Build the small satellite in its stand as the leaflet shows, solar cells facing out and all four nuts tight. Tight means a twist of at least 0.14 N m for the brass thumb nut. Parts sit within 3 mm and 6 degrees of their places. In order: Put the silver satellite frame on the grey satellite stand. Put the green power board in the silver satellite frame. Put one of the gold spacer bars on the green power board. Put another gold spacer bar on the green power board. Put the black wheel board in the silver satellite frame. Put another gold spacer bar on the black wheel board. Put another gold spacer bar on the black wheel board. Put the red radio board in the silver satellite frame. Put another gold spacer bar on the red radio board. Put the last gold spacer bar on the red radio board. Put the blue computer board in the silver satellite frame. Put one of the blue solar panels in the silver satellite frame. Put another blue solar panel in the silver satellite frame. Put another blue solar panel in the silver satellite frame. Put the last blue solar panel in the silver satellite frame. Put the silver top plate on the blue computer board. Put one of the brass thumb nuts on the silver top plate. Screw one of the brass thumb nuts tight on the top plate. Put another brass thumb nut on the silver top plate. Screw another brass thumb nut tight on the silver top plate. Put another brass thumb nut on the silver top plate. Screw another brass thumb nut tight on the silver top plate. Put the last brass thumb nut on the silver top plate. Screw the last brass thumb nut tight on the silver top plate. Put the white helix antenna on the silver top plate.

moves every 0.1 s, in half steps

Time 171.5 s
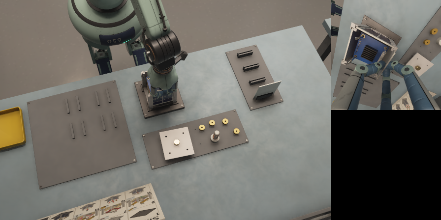C566 R498755380499600500526500403000t500491646i505505646m494505646e466636440

R500522502
R500514502
hold
hold
R500500500
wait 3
Rt500510495i488492492m512492492
R498500500t500504498i495497497m505497497
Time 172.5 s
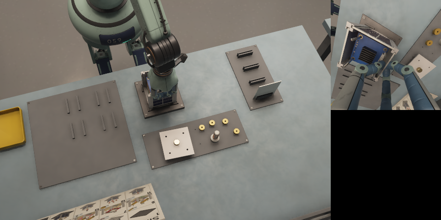C566 R498757380499600500526500403000t500491646i505504646m494505646e467638438

R496502499t500499500i501500500m499500500
Rt500497500i502501500m497501500
Rt500495500i504502500m496502500
Rt500492501i508503500m494503500
Rt500491501i509503500m493502500
